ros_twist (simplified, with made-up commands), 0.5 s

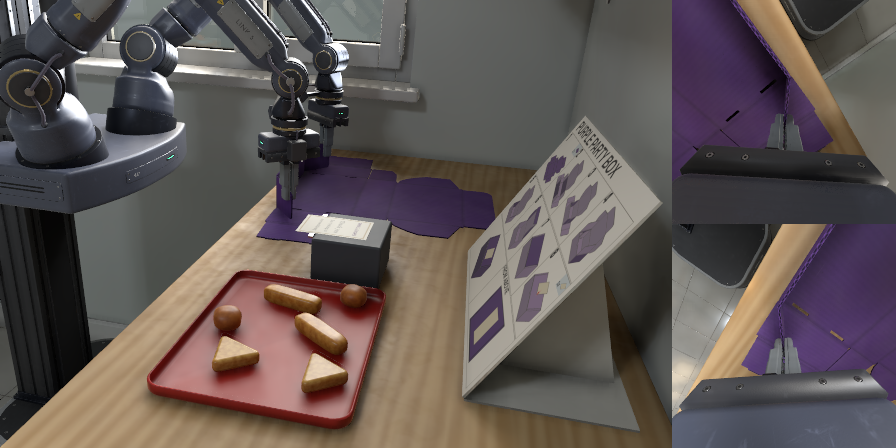R 495 -55 55, 1 0 -100, 74 67 0, 2. L 486 277 56, -2 0 -100, -76 65 1, 2. Base. Camera 817 -1092 437, -19 90 -38, 97 23 5

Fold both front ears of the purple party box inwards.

right_twist: {linear: {x: 0.032, y: 0.106, z: -0.002}, angular: {x: -0.03, y: -0.06, z: 1.93}}
right_gripper: {position: 0.000}
left_twist: {linear: {x: 0.033, y: -0.105, z: -0.004}, angular: {x: 0.02, y: -0.05, z: -1.93}}
left_gripper: {position: 0.000}
cmd_vel: {linear: {x: 0.000, y: 0.000}, angular: {z: 0.000}}
